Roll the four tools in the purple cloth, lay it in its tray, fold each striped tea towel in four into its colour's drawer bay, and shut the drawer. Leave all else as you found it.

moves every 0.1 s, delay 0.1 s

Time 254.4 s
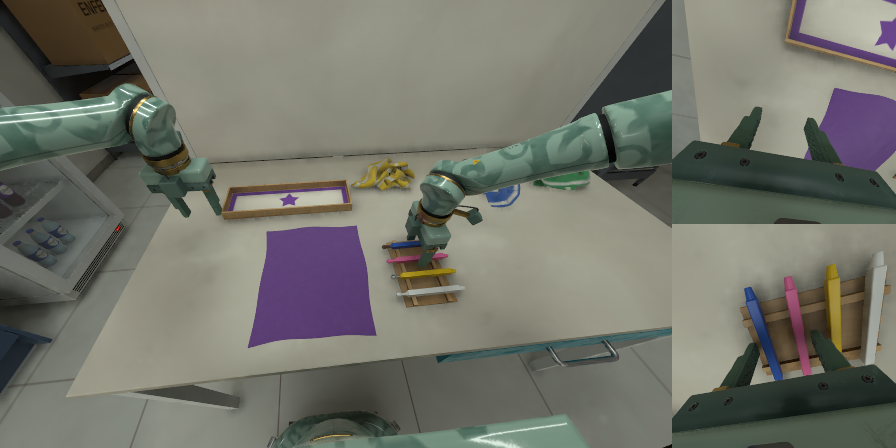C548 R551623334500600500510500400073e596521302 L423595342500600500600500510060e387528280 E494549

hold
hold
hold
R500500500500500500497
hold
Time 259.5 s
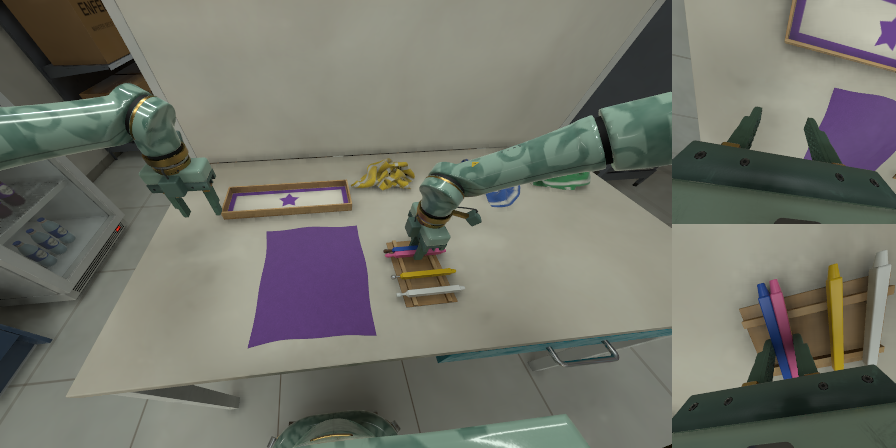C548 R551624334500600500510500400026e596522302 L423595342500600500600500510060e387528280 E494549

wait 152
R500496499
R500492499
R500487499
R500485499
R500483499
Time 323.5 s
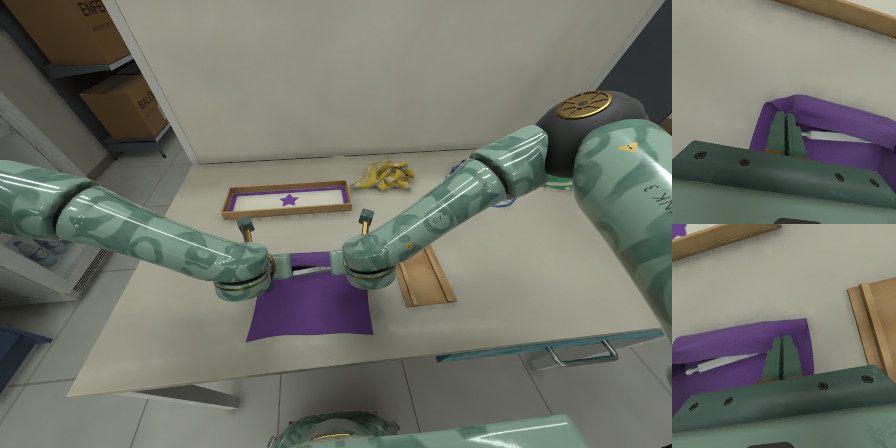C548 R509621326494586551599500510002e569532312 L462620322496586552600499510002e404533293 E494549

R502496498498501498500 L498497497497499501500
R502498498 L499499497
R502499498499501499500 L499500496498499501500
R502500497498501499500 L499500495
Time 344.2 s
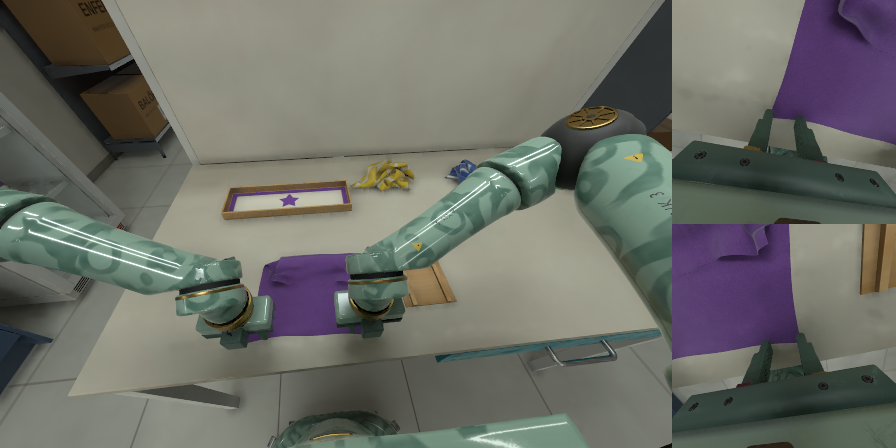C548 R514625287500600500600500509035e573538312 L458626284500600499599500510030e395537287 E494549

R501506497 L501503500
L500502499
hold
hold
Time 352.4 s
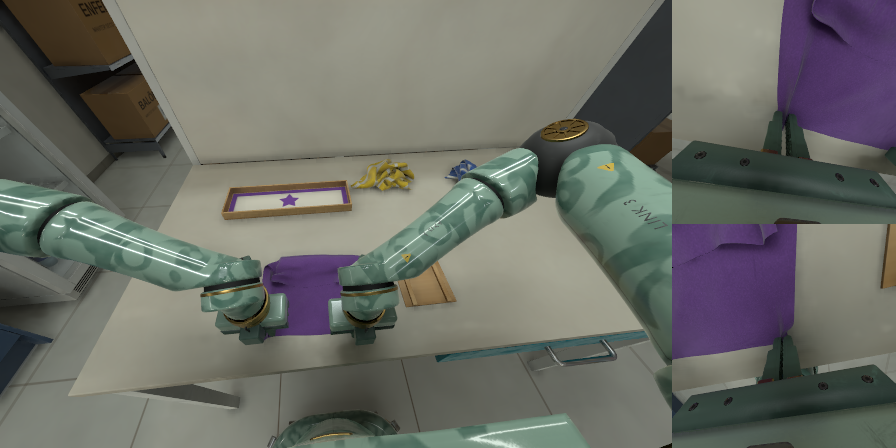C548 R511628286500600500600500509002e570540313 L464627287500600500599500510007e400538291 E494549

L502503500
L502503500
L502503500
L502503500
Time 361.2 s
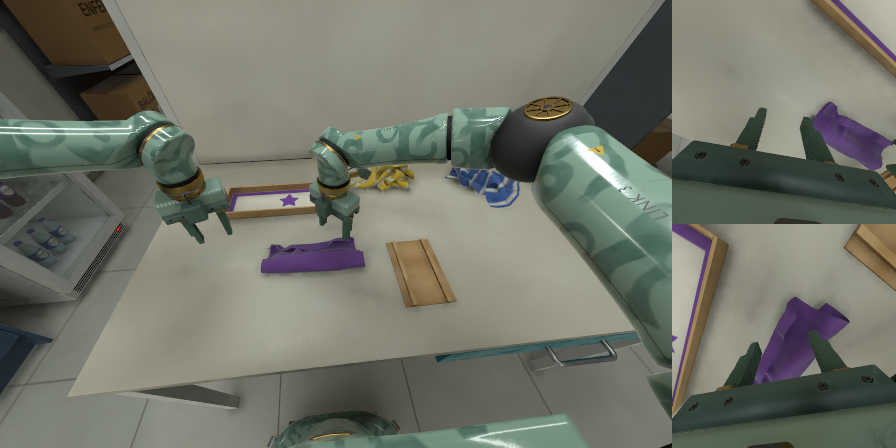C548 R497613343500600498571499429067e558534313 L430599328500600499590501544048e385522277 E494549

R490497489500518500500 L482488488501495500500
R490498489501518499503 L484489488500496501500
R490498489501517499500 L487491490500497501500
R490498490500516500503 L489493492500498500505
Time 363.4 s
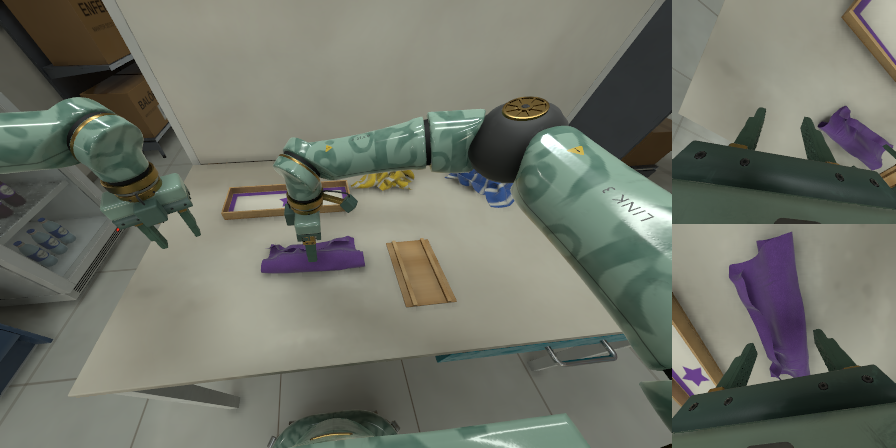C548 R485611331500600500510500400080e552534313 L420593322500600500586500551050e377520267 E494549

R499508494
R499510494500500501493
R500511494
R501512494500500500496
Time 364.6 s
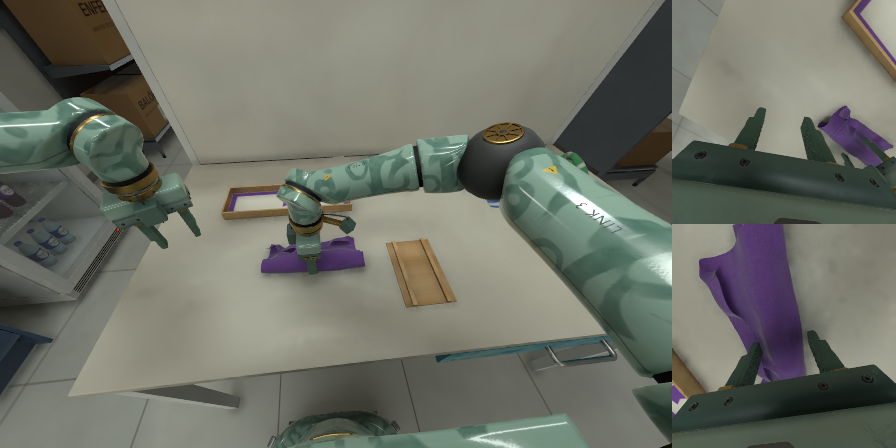C548 R485623328500600501510501400064e551542312 L420593322500600500586500551050e377520267 E494549

R500504501
R499504501500500500507
R500503502
R500503503500500501507
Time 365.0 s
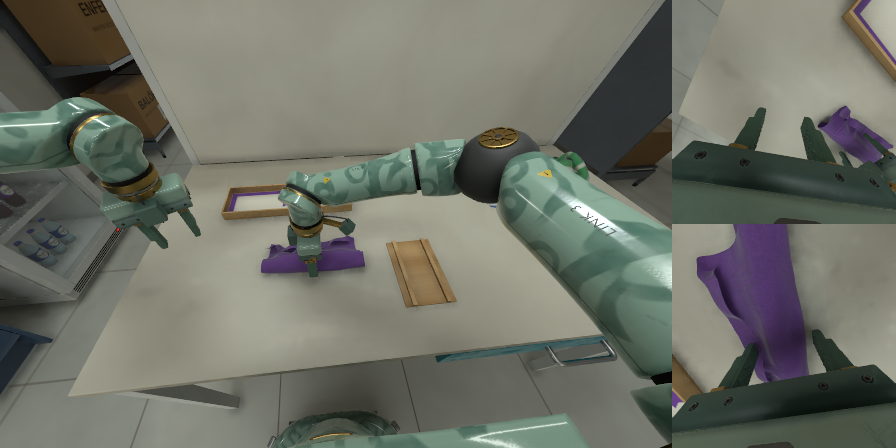C548 R484625329500600501510501400076e550543312 L420593322500600500586500551050e377520267 E494549

R500503504
R500502504500500500505
R500502503
R500502502
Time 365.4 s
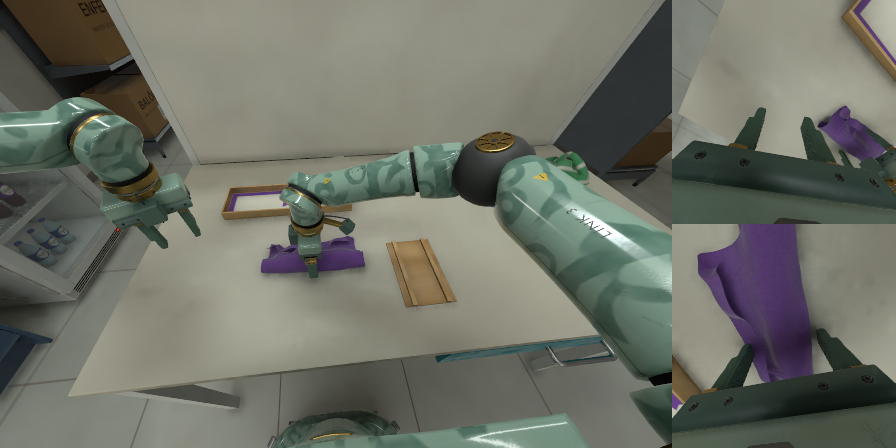C548 R484626330499600501510501400088e550544312 L420593322500600500586500551050e377520267 E494549

R500501501
hold
R500500500
R500500500500500500505
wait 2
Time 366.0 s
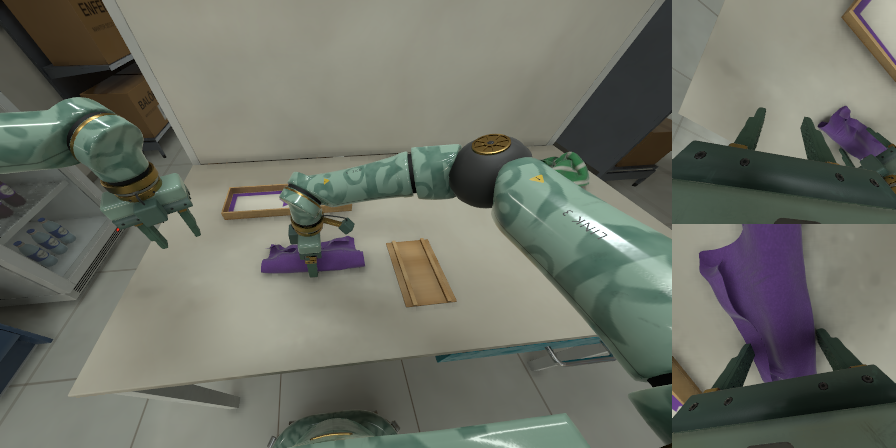C548 R484627331500600500510500400088e549545312 L420593322500600500586500551050e377520267 E494549

hold
R500500500501500500505
R500500500500500500505
R500499499500500500500
hold
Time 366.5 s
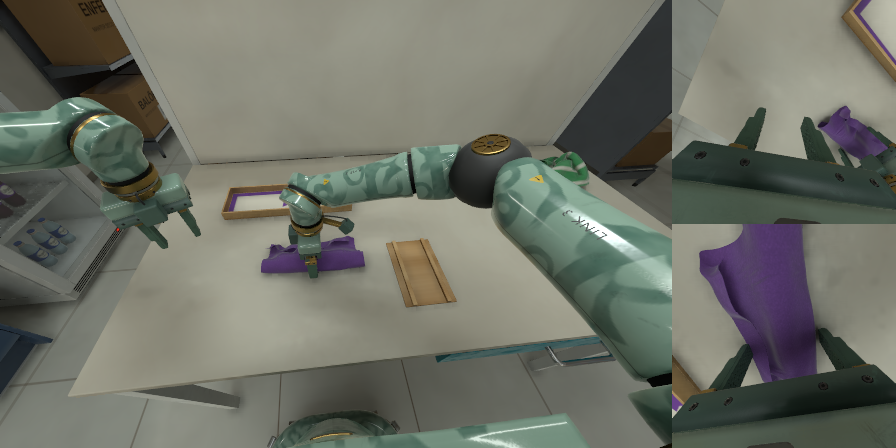C548 R484627331500600501510501400093e549545312 L420593322500600500586500551050e377520267 E494549

hold
hold
R501500499500500500495
R501499499500500500490
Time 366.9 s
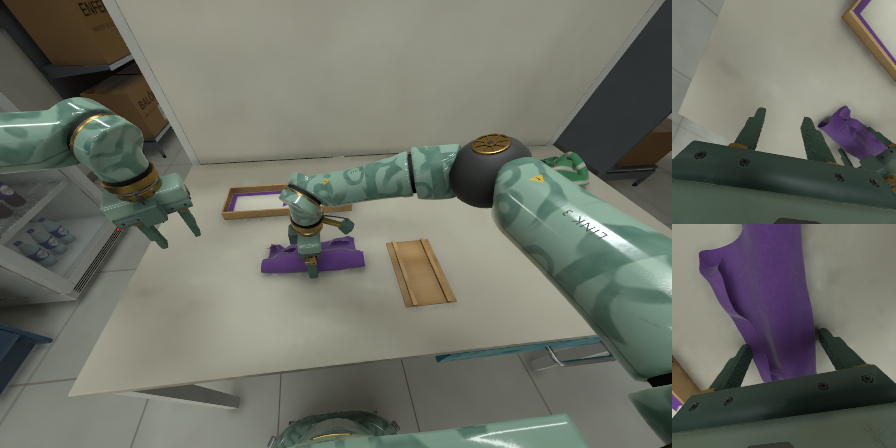C548 R484627331500600501510501400091e549545312 L420593322500600500586500551050e377520267 E494549

R501499498
R501498497500500500495
R501499497
R501499497500500500495
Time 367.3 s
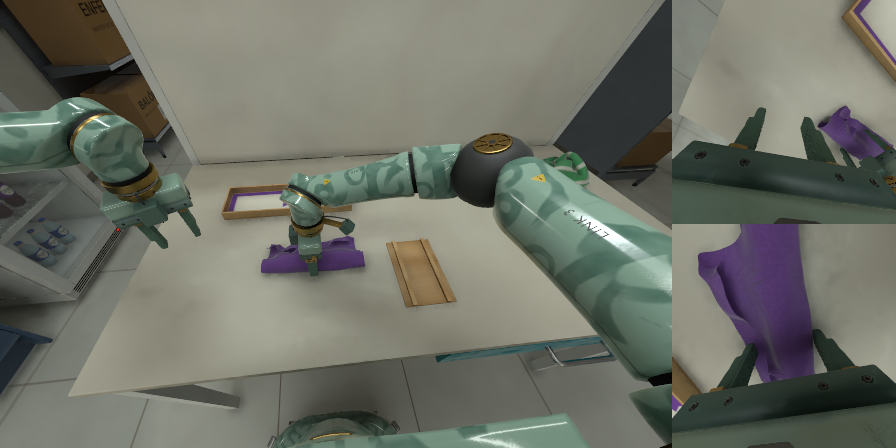C548 R485626330500600501510501400078e550544312 L420593322500600500586500551050e377520267 E494549

R501499497
R500499497500500500493
R500500496
R500501496500500500495
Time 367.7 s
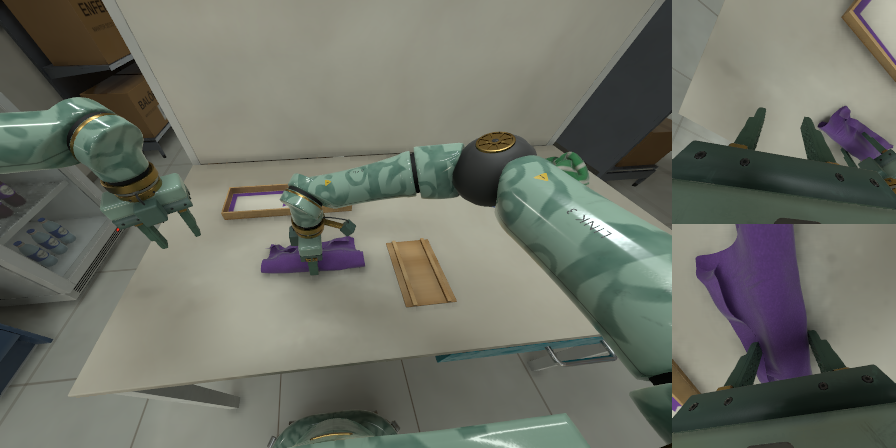C548 R485626329500600501510501400066e550544312 L420593322500600500586500551050e377520267 E494549

R501500496
R501500497
hold
hold
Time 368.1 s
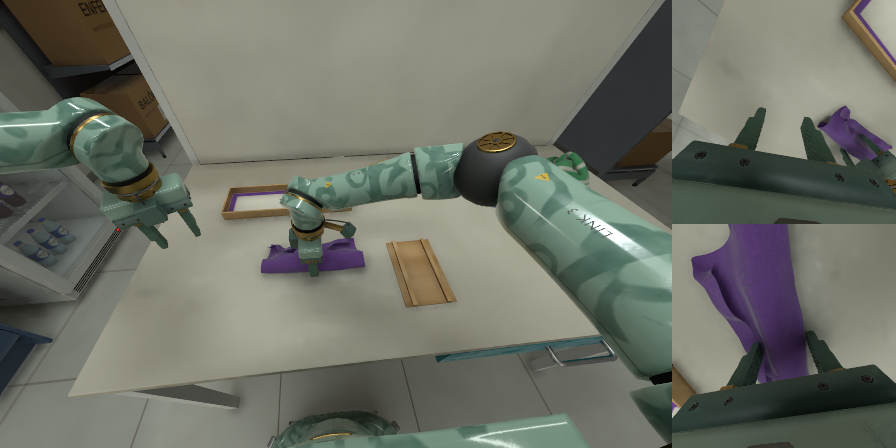C548 R485627328500600501510501400061e550544312 L420593322500600500586500551050e377520267 E494549

R500499499499500500497
hold
R500499499500500500500
R501500499
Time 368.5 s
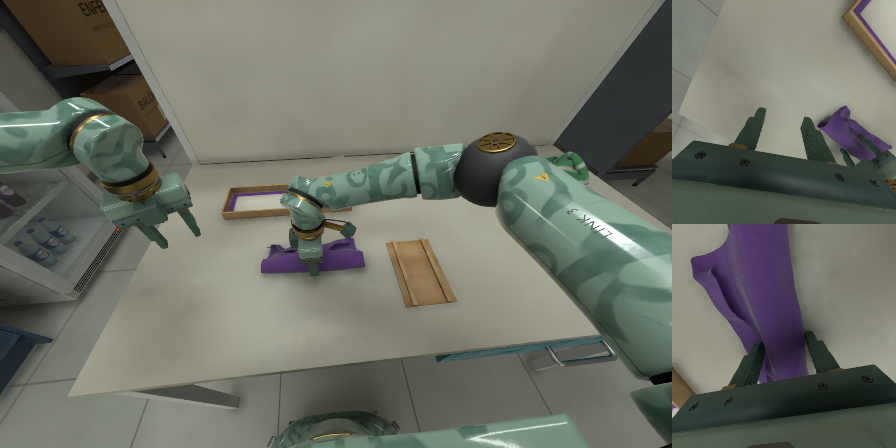C548 R485627328500600500510500400058e550544312 L420593322500600500586500551050e377520267 E494549

hold
hold
hold
R500499499500500500496
hold
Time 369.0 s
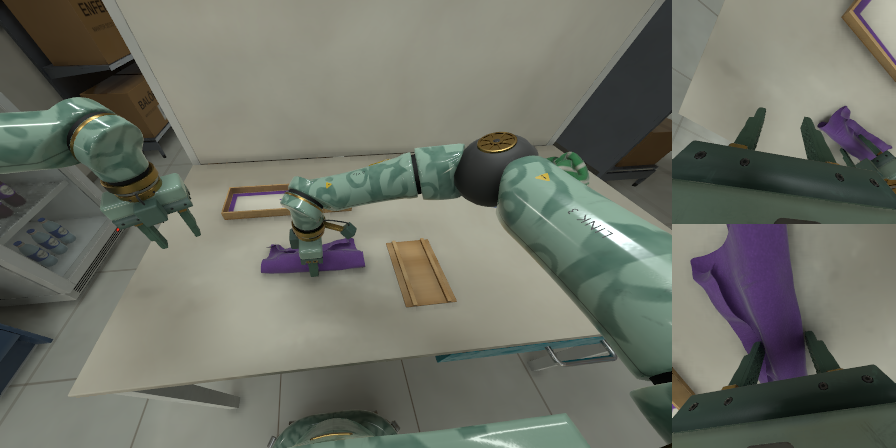C548 R485627328500600500510500400058e551544312 L420593322500600500586500551050e377520267 E494549

R500499500500500500496
hold
R500500499500500500496
R500500499
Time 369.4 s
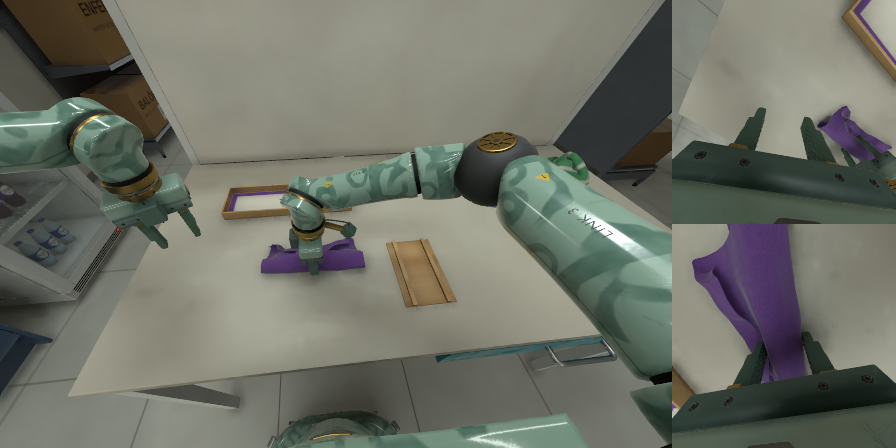C548 R485627328500600500510500400050e551544312 L420593322500600500586500551050e377520267 E494549

R500500499500500500496
hold
R500500500500500500496
hold
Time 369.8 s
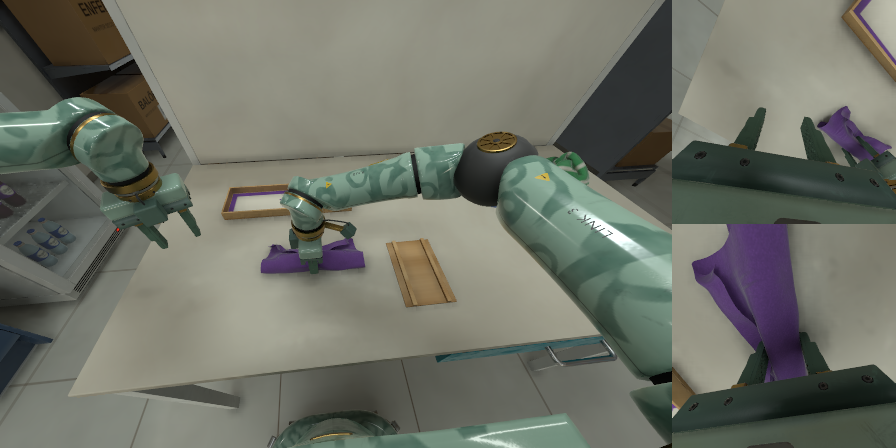C548 R485627328500600500510500400042e550544312 L420593322500600500586500551050e377520267 E494549

R500500499500500500496
hold
hold
R500500500500500500506
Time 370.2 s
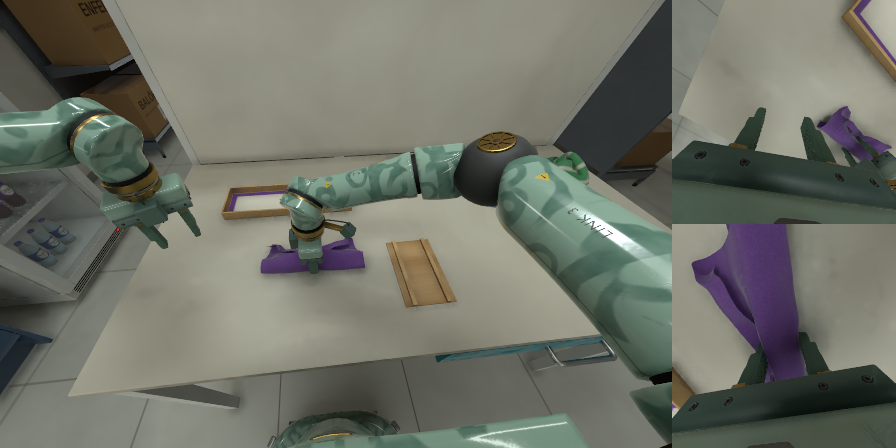C548 R485627327500600500510500400041e550544312 L420593322500600500586500551050e377520267 E494549

hold
hold
hold
R501501500500500500514
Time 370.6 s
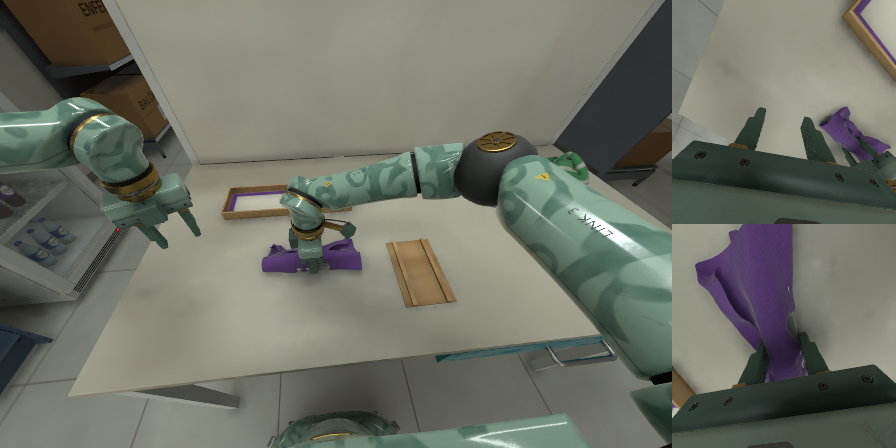C548 R485626328500600500510500400042e550544312 L420593322500600500586500551050e377520267 E494549

hold
R500500500501500500487
hold
R500499499500500500500
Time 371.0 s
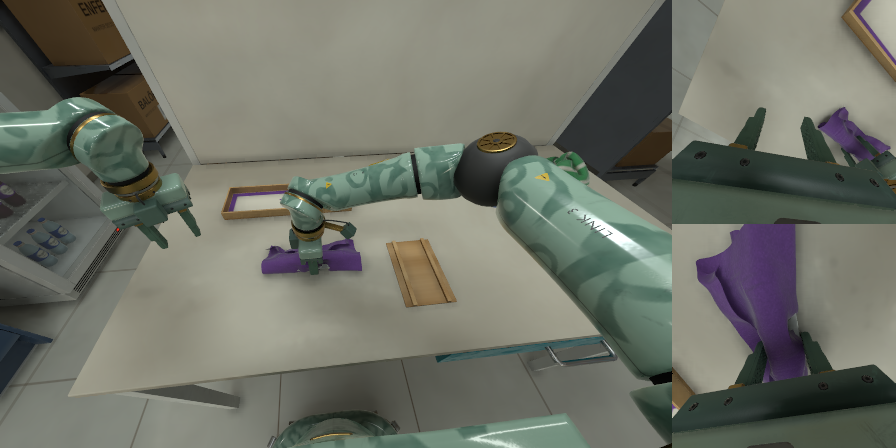C548 R485627328500600501510501400043e550544312 L420593322500600500586500551050e377520267 E494549

R500499500
R500499500500500500504
hold
R500499499500500500504
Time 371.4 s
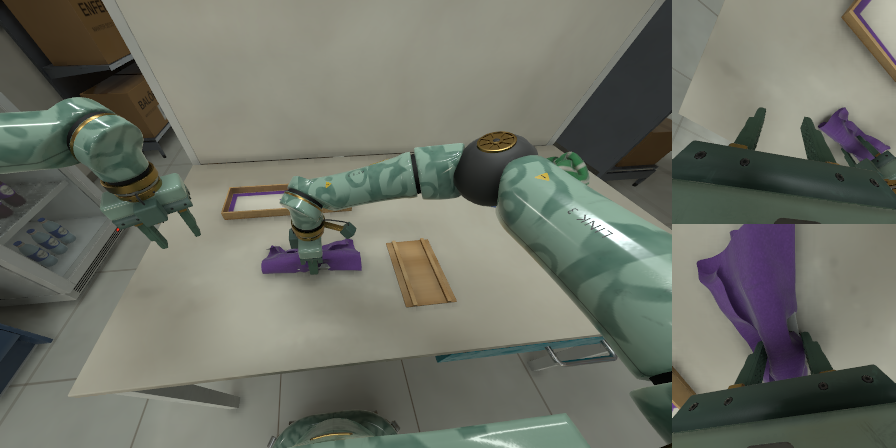C548 R485627328500600500509500400047e550544312 L420593322500600500586500551050e377520267 E494549

hold
R500498500500500500505
hold
R500498500500500500504
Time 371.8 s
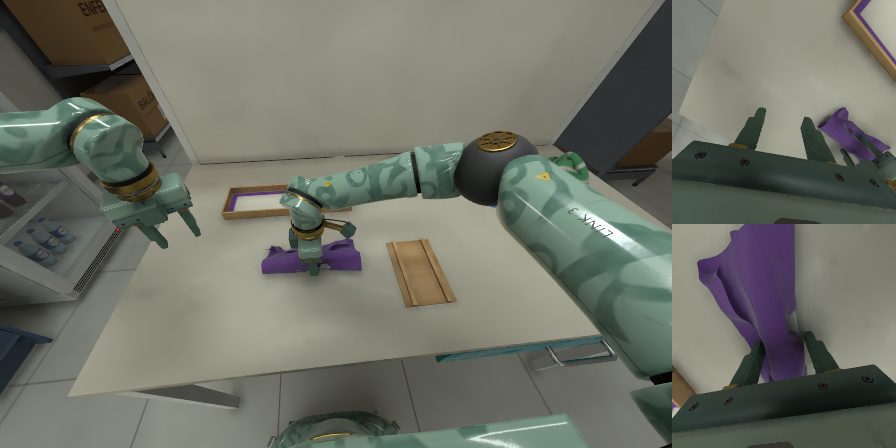C548 R485626328500600500509500400056e550544312 L420593322500600500586500551050e377520267 E494549

hold
R500498500500500500504
hold
R501498499
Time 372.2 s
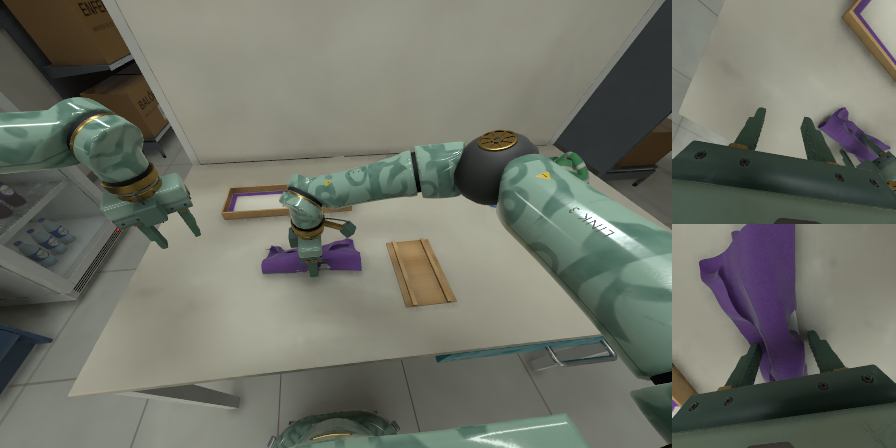C548 R485626328500600500510500400064e550544312 L420593322500600500586500551050e377520267 E494549

R501498499
hold
hold
R500499500500500500505
hold
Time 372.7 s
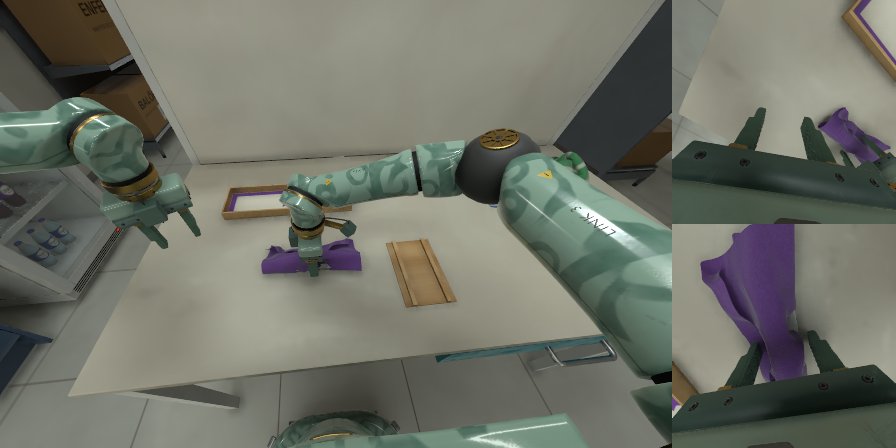C548 R485625328500600500509500400064e551543312 L420593322500600500586500551050e377520267 E494549

R500499499500500500497
hold
hold
hold
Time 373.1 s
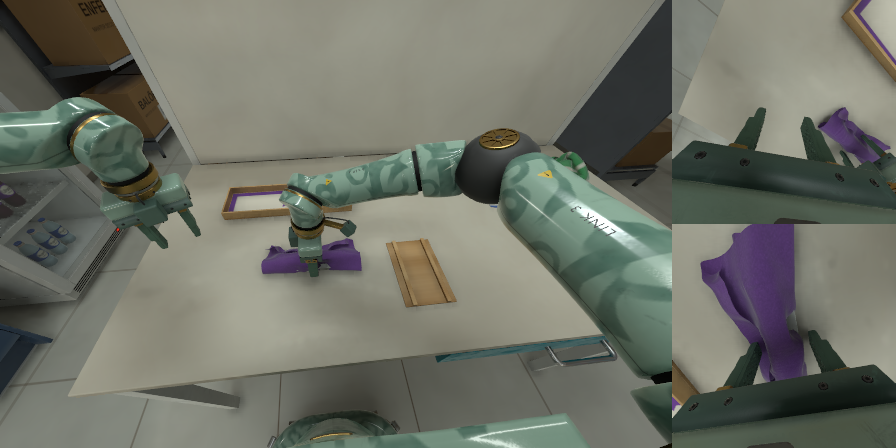C548 R485625328500600500509500400066e551543312 L420593322500600500586500551050e377520267 E494549

R500496500
R500492500
R500488499
R500486498500499500500
R500485498501498500500
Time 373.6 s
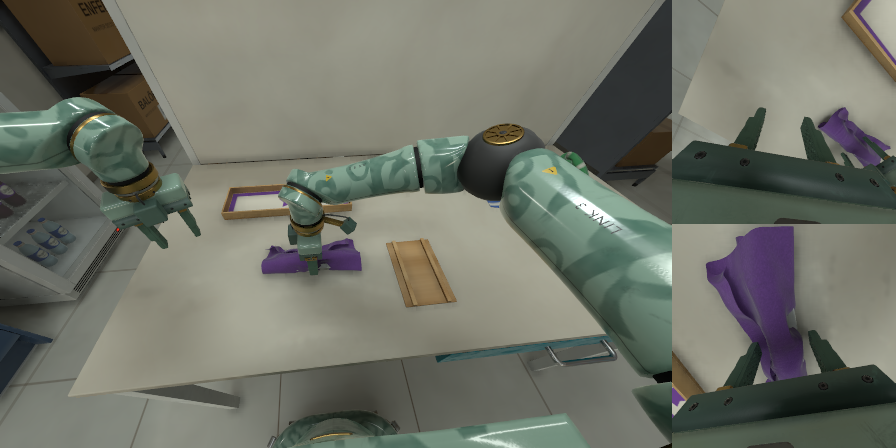C548 R485622328500600500510500400066e551541312 L420593322500600500586500551050e377520267 E494549

R500486498
R500488498500498500500
R501491499500498500500
R501494498500497500500
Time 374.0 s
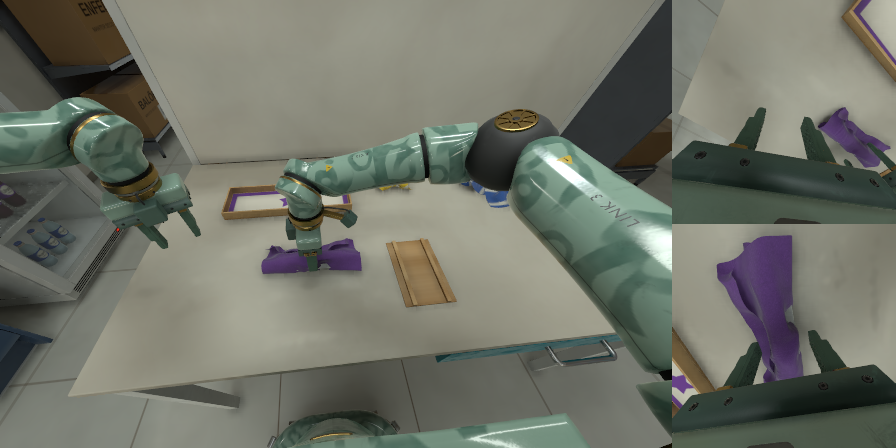C548 R485617327500600501512501401066e552537313 L420593322500600500586500551050e377520267 E494549

R501496496501495500500
R501497495502492500500
R501498494503490500500
R501498493503487500500
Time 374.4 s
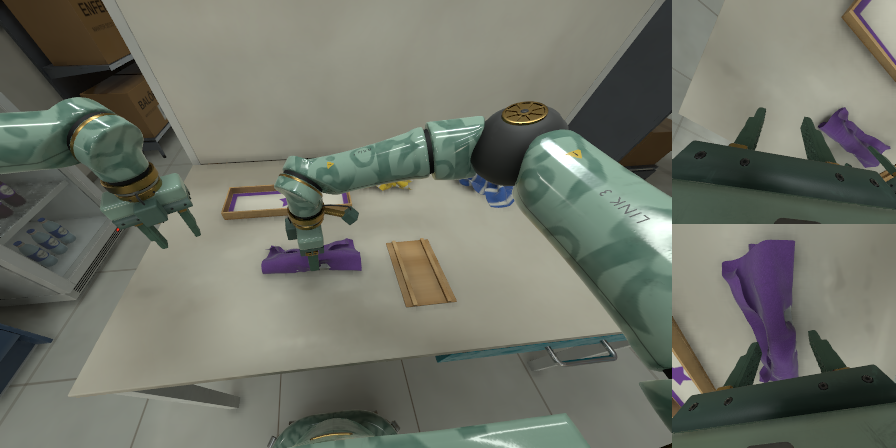C548 R485615325500600503522503402066e553535313 L420593322500600500586500551050e377520267 E494549

R501498492504485500500
R502498491504484500500
R502498490505483499500
R502498491505483498500
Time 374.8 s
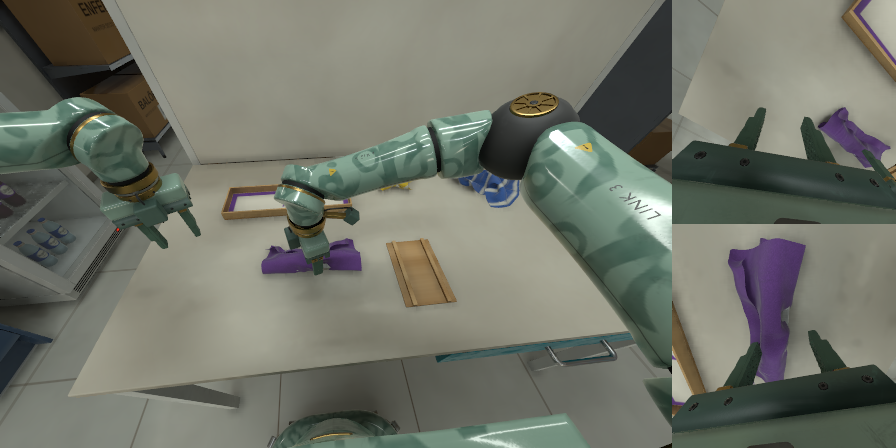C548 R486614322498600509543509410066e554532313 L420593322500600500586500551050e377520267 E494549

R501499490505482498500
R501499491505482498500
R502499492505483498500
R501499493505484498500
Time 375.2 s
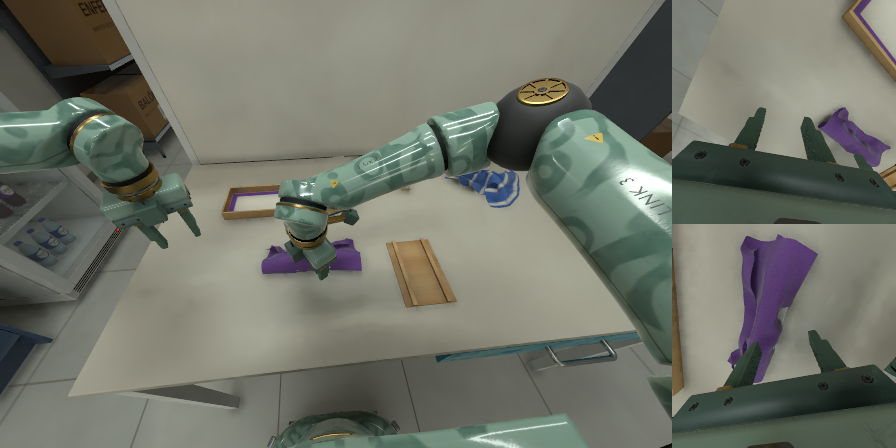C548 R487614319498599516565514425066e553529312 L420593322500600500586500551050e377520267 E494549

R501499494505484498500
R502501495505485497500
R502501496506485497500
R502502497506485496500
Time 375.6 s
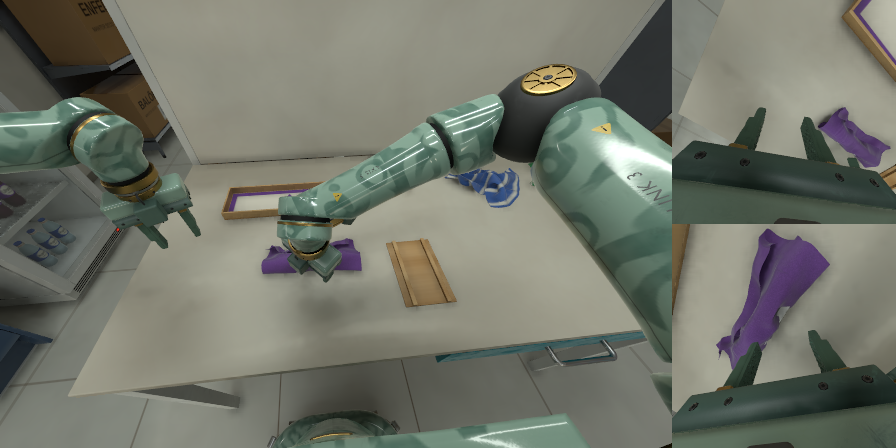C548 R487614317497597522579516441066e552526312 L420593322500600500586500551050e377520267 E494549

R502503496506484496500
R502504496506484496500
R502504497507484495500
R503505497507484495500
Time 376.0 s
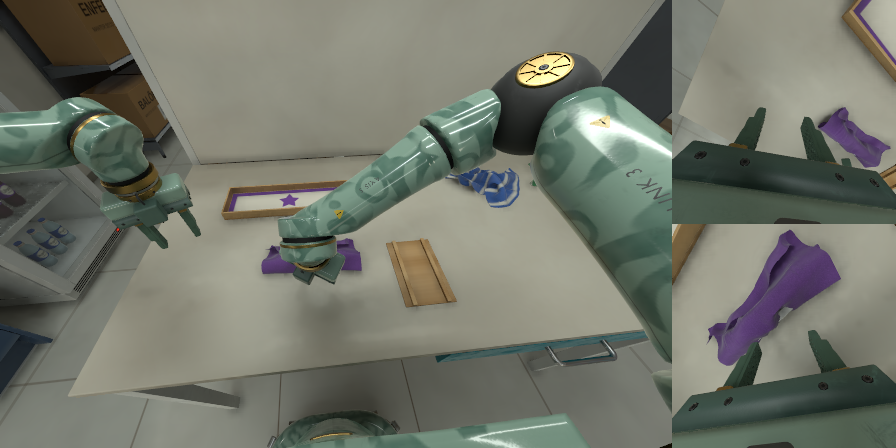C548 R488615315496595530591516463066e550524311 L420593322500600500586500551050e377520267 E494549

R502506497507484495500
R502506497506485495500
R502506498506486494500
R503505498506487494500
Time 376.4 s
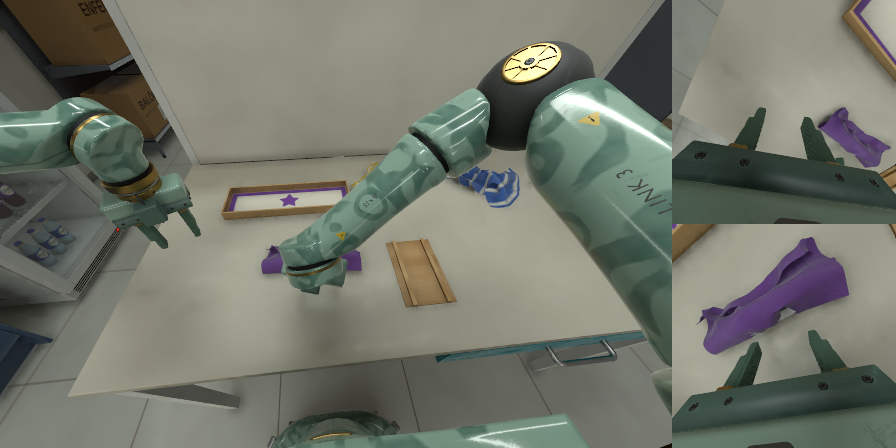C548 R489618315495592539598511486066e545522310 L420593322500600500586500551050e377520267 E494549

R503505498505489495500
R502504498504491496500
R501504498504492497500
R501502499503494497500
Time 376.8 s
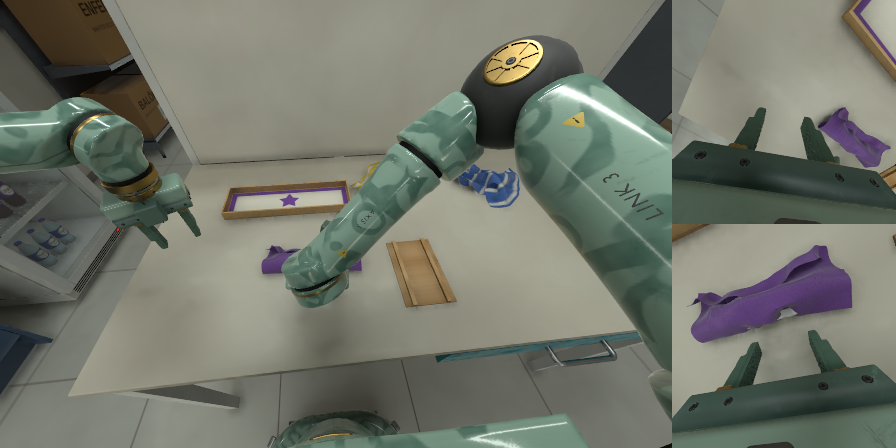C548 R490620314495589544600504504066e541521309 L420593322500600500586500551050e377520267 E494549

R501501499502497498500
hold
hold
hold
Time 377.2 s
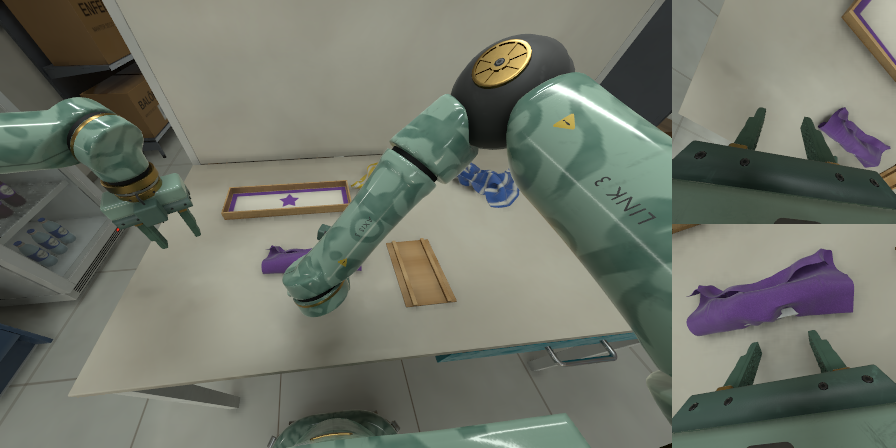C548 R490621314495588547600501510066e539520308 L420593322500600500586500551050e377520267 E494549

R499498501499500500503
R499496503498500500496
R499494505496500500500
R498493506495499500496
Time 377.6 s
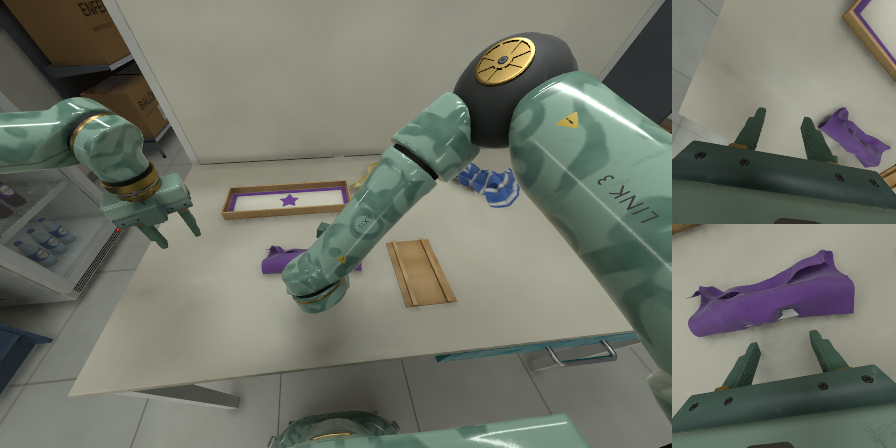C548 R490620314495589546600501510064e540520308 L420593322500600500586500551050e377520267 E494549

R498493508495499499500
R497493509495500499500
R497494509494500499500
R497495509494500500496
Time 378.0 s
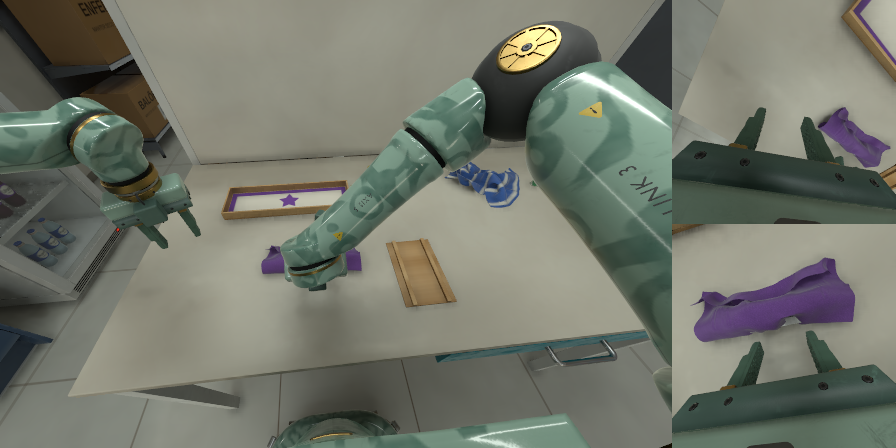C548 R489618318496592539599500510060e543518309 L420593322500600500586500551050e377520267 E494549

R498498509493500500500
R498499510492500499500
R497500511491500499500
R497500512491500500496
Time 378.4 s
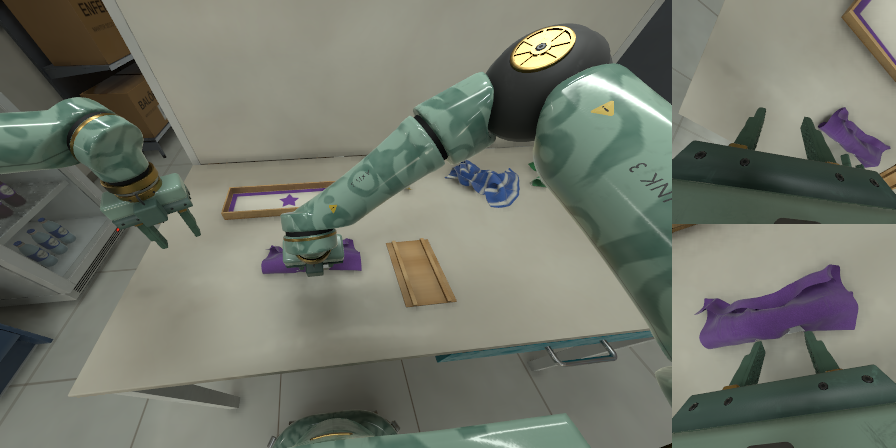C548 R488617322497596528599500510056e547520310 L420593322500600500586500551050e377520267 E494549

R497501513491500500500
R497500513491500499500
R498500512491500499500
R498499510492500499500
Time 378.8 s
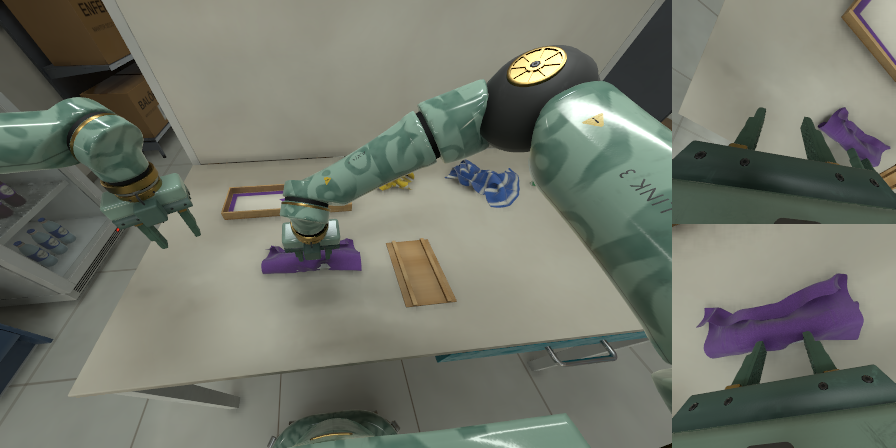C548 R486617328498599514599501510052e548524311 L420593322500600500586500551050e377520267 E494549

R499500507495500499500
R499499503497500500503
R499499501
R500500500499500500495
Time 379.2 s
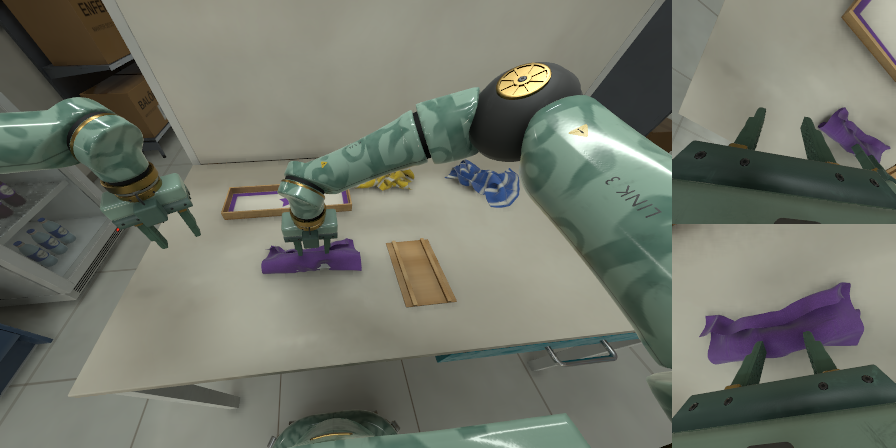C548 R486617330499600507599501510055e547526311 L420593322500600500586500551050e377520267 E494549

hold
hold
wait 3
R500500500
R500501500
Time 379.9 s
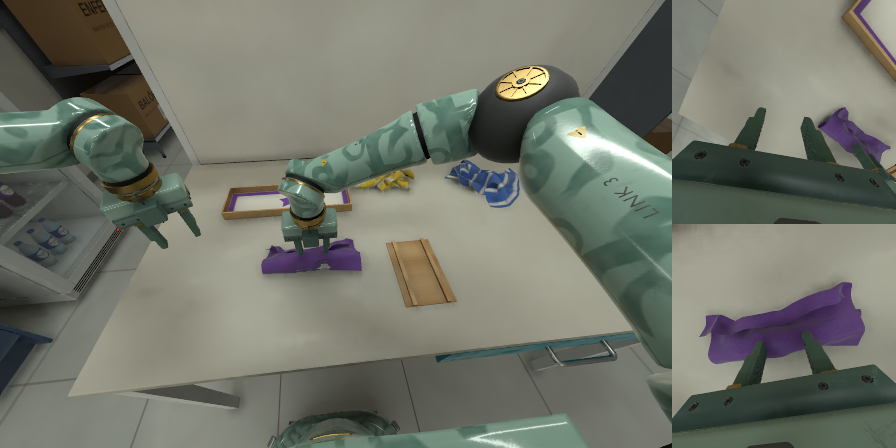C548 R486617331499600506599501510050e547527311 L420593322500600500586500551050e377520267 E494549

R501502499
R501503499501501500500
R500504499
R500504499
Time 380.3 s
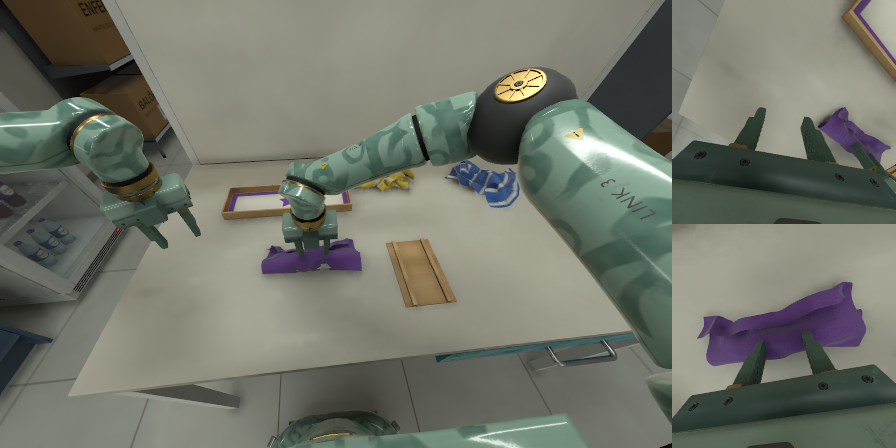C548 R486618331499600507600501510050e547527311 L420593322500600500586500551050e377520267 E494549

R500504499
R500504499
R500504499
R500504499
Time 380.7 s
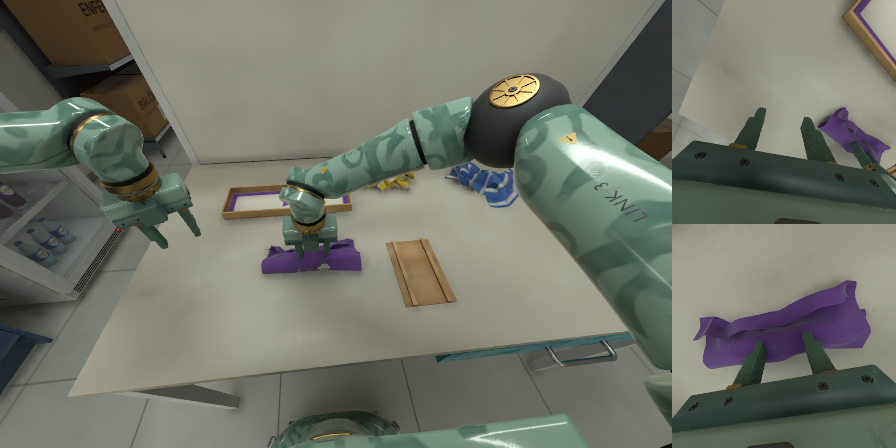C548 R486620330499600507600501509050e547528311 L420593322500600500586500551050e377520267 E494549

R500499499
hold
R500500500
hold
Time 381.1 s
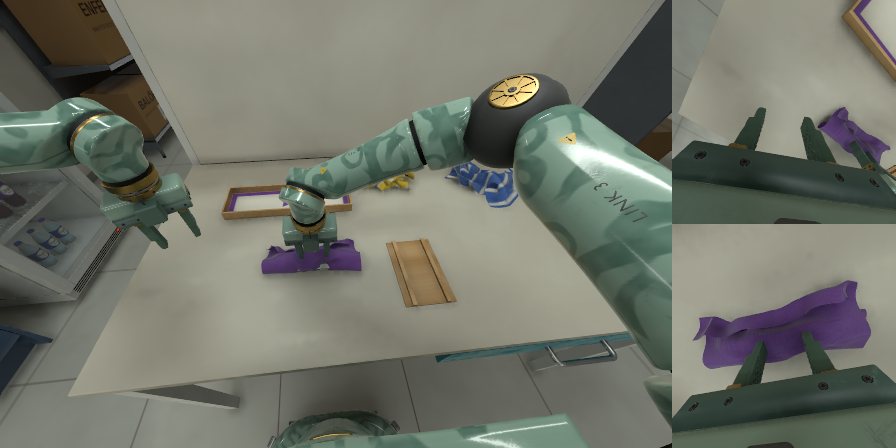C548 R486620330499600507600501509050e547528311 L420593322500600500586500551050e377520266 E494549

hold
hold
hold
hold
R500501500
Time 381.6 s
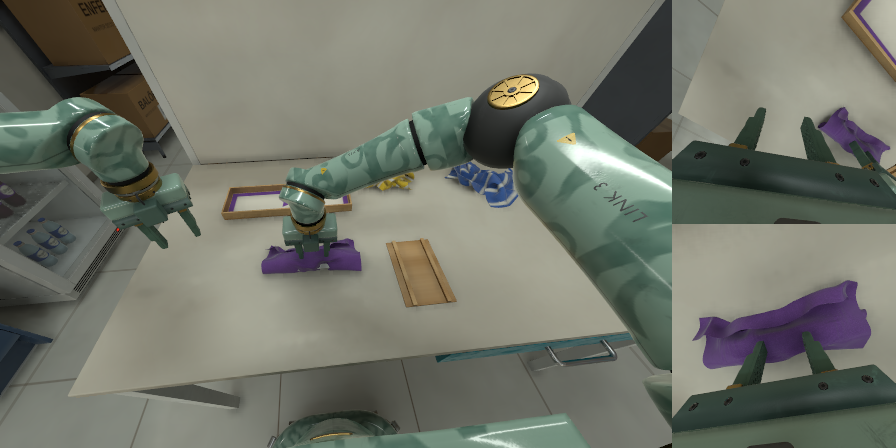C548 R486620330499600507600501509050e547528311 L420593322500600500586500551050e377520267 E494549

hold
R500500499
hold
hold
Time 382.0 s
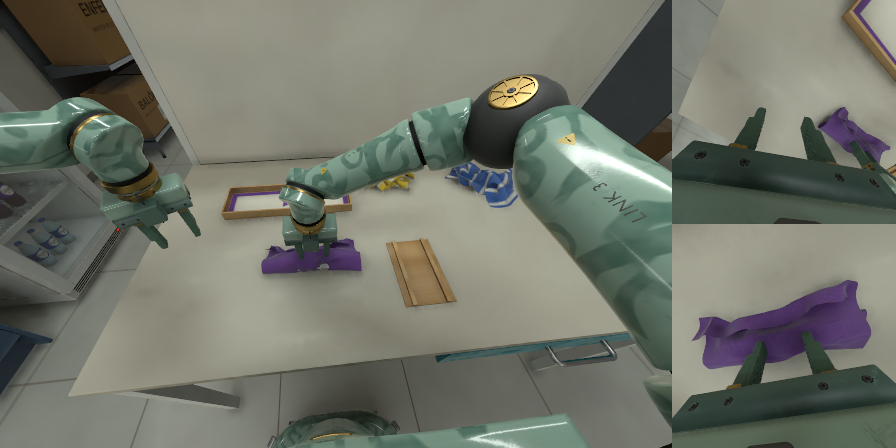C548 R486620330499600507600501509050e547528311 L420593322500600500586500551050e377520267 E494549

R501500498
R501500497
R500501497
R500500497
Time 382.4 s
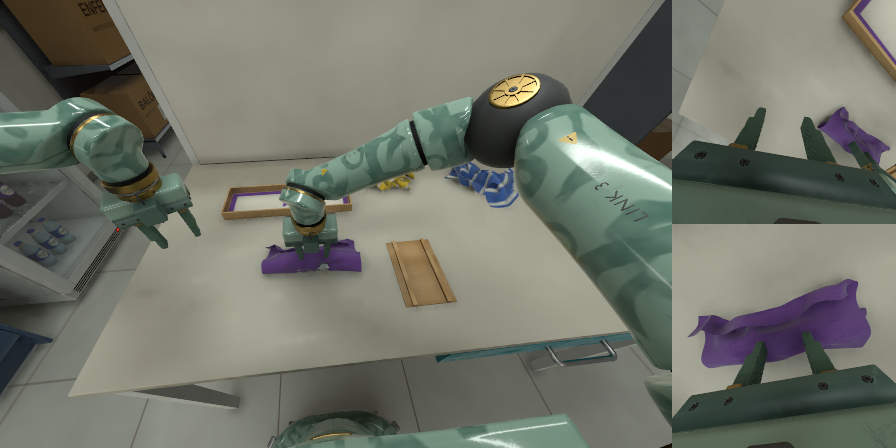C548 R486620329499600507600501509050e547528311 L420593322500600500586500551050e377520267 E494549

R501500496
R501501496
R501500496
R500500496
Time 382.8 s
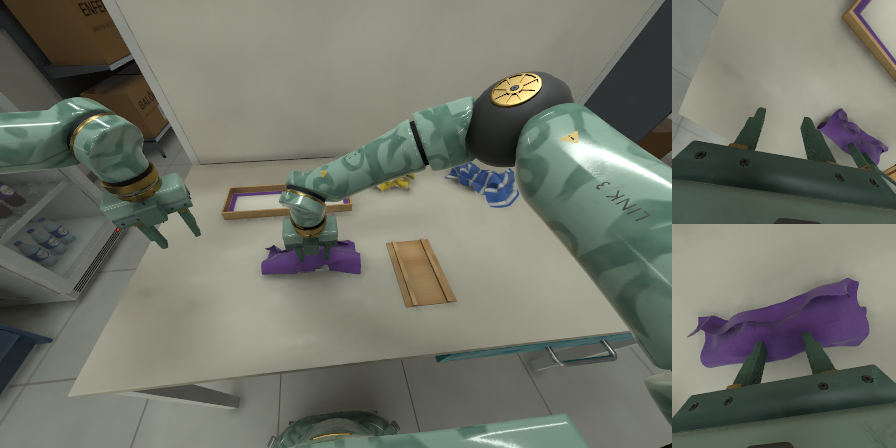C548 R486620328499600507600501509050e547528311 L420593322500600500586500551050e377520267 E494549

R500500497
R500500497
hold
R501500498
